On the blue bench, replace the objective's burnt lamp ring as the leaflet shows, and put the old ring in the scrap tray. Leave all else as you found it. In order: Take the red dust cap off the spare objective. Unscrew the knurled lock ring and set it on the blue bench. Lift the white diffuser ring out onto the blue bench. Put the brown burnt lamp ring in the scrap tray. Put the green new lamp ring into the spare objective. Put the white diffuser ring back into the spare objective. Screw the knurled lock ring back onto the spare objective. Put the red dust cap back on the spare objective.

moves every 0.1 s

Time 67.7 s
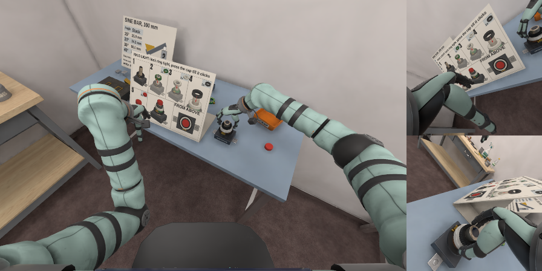C553 R527628366500600500413500550052t513507604i517571605m503572605e593580299 L453599336500600500500500400081t513510603i518411604m503410605e454615272 E500550

R499498499500552500500
R498499499501552500500e494513496
R498499500501552500500
R499498500501552500500
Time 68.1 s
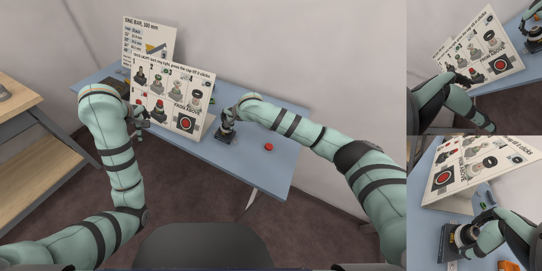C553 R527629366499600499475501597052t513507604i517571605m503572605e592584297 L453599336500600500500500400081t513510603i518411604m503410605e454615273 E500550

R500498500501551499500
R500498500501548499500
R500499499500542499500
R500499499500534498500
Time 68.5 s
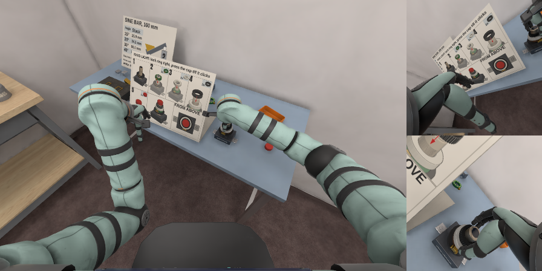C553 R527628366498600500545501589052t513507604i517571605m503572605e577591299 L453599336500600500500500400081t513510603i518411604m503410605e454615273 E500550

R500499498500525498500
R500499498500516498500e481501502
R500499499500508499500
hold
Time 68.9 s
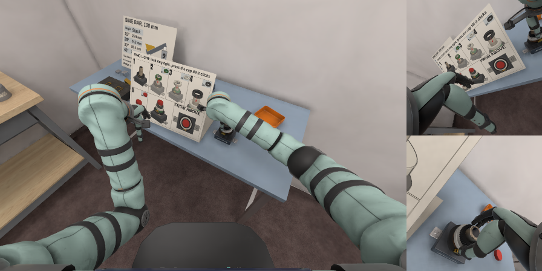C553 R527629366500600501567500574052t513507604i517571605m503572605e569592299 L453600336500600500500500400081t513510603i518411604m503410605e454615272 E500550

hold
R501498498t500504500i500498500m500497500
Rt500506500i500496500m500495500
Ri500496500
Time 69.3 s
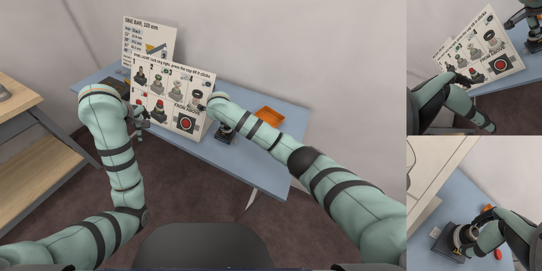C553 R527629366500600501567500574048t513510604i517570605m503570605e568592299 L453600336500600500500500400081t513510603i518411604m503410605e454615272 E500550

Rt500505500i500495500m500495500
Rt500504500i500495500m500495500
Rt500499500i500495500m500495500
Ri501500500m500495500
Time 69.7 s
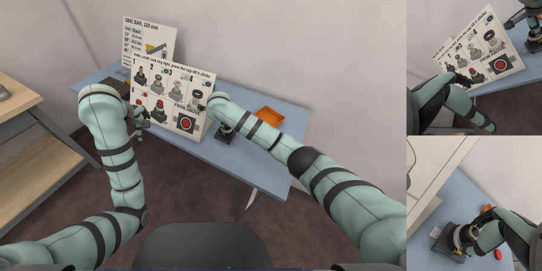C553 R527629366500600500567500574040t513512604i517565606m503564605e568592299 L453600336500600500500500400081t513510603i518411604m503410605e454615272 E500550

Rt500504500i500497500m500499500
Rt501513499i500492499m500497499
Rt501519497i499488498m500495498
Rt501514498i500491498
Rt501515498i500489498m501493499
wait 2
Rm500494498
R499499499500499500500
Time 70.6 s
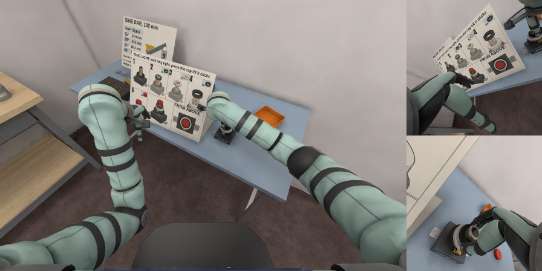C552 R527629366500600500567500574037t512514605i518564605m504563606e568592299 L453600336500600500500500400081t513510603i518411604m503410605e453615272 E500550

R499499499500492500500
R499499499500484500500t502516497i499489498
R500499499500475500500t502515497
R500498499500467500500
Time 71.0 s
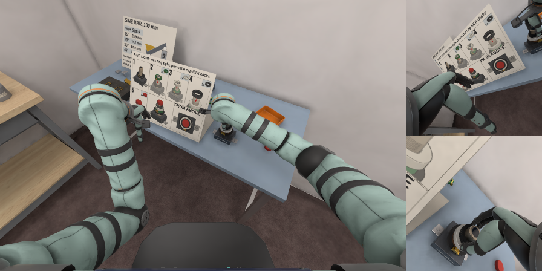C552 R527629366500600500548500588037t513514605i518564605m503563605e575591299 L453600336500600500500500400081t513510603i518411604m503410605e453615273 E500550

R499498499500461500500t501516497
R499498499500456500500t501518496i500487497m501493498e536484497
R499498499500454500500
R499498498500453501500t502519496
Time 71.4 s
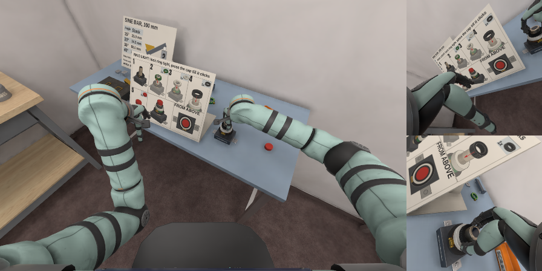C553 R527629366501600500493500600037t513514605i518564605m503563605e590585298 L453599336500600500500500400081t513510603i518411604m503410605e453615272 E500550

R499498498500452501500t502521495i499486497m500492498
R499498498500452501500
R499498498500453501500
R499498499500453500500
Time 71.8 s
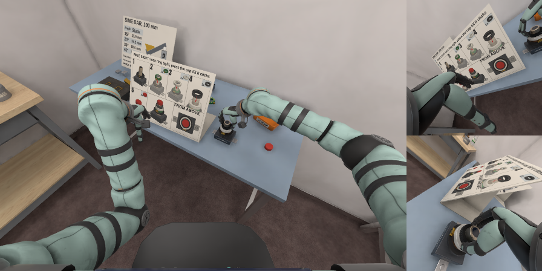C553 R527629365500600500423500563036t512515604i517564605m503563605e595578298 L453599336500600500500500400081t513510603i518411604m503410605e453615272 E500550

R499498499500455500500
R499498498500459501500
R499498498501466501500
R499497498501473500500
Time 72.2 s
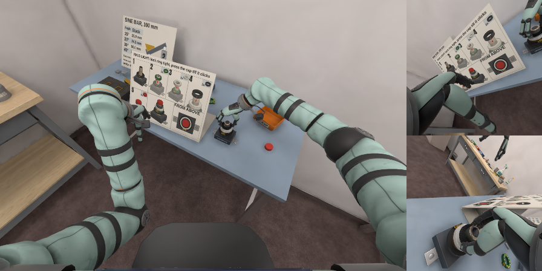C553 R527629365499600501400499507036t513514604i517564605m503563605e586578303 L453600336500600500500500400081t513510603i518411604m503410605e454615272 E500550

R499497498500481500500
R499496498500488500500
hold
hold
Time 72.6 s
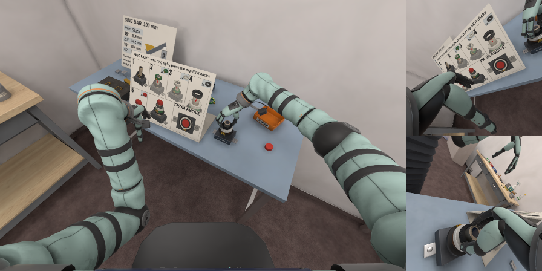C553 R527628365499600500401499487036t513514604i517564605m503562605e580576305 L453600336500600500500500400081t513510603i518411604m503410605e454615272 E500550

hold
hold
R499497498500500500500
hold
Rt500521495i500486497m501493498
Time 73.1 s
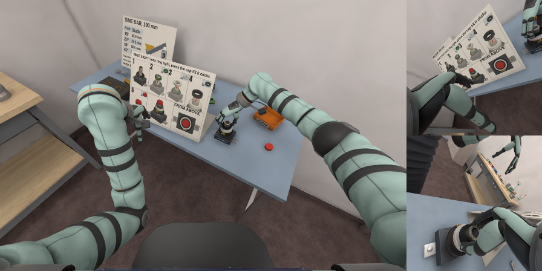C553 R527628365499600500401499486036t513514604i517564605m503562605e580576306 L453599336500600500500500400081t513510603i518411604m503410605e454615272 E500550

hold
R499498498
hold
hold
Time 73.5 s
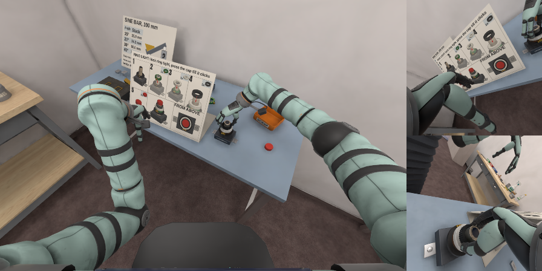C553 R527629365499600500401499486036t512514604i517563605m503563605e579576306 L453599336500600500500500400081t513510603i518411604m503410605e454615272 E500550

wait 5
Rt501520496i500487498
Rt500510498i500494499m500497499
Rt500499500i500501500m500501500
hold
Rt500499500i500502500m500502500
Rt500499500i500502500m500502500
R500499499t500498500i500503500m500504500
